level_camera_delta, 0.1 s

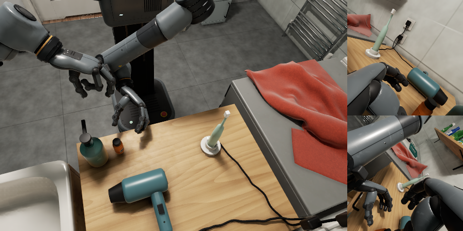R -180 485 361, 14 94 -31, 99 -11 12, 51, tips 16 13 124, 27 80 124, 6 80 125, -13 40 67. L -108 636 337, -26 36 -90, -96 4 29, 65, tips 17 -5 123, 27 -87 124, 6 -87 125, -16 -87 121. Camera 699, 6 85 51, 100 -8 0

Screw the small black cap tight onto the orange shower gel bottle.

R500500500t500500500i500500500m500500500r500500500 L513487526500500500499t500500500i500500500m500500500r500499500
